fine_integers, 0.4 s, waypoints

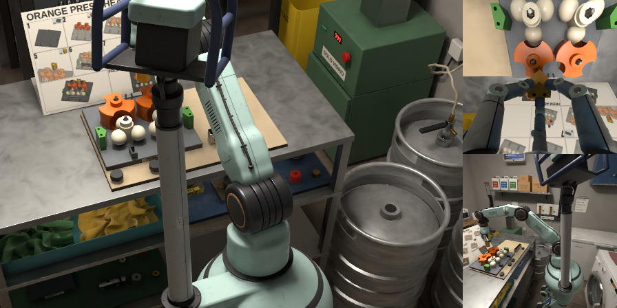R 611 64 180, -1 0 -100, 50 86 -1, 23, tips 0 -19 146, 15 9 146, -19 11 146. Base. Camera -1017 544 1444, 66 -31 -69, -39 -92 4
61126,6425,18003,-8208,-30287,96,2297,0,-1883,14581,1496,896,14612,-1916,1118,14645,0,0,0

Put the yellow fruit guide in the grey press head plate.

63863,10072,14992,-8205,-30323,25,805,-100,-983,14181,295,395,14011,-515,306,13948,-1,-1,0
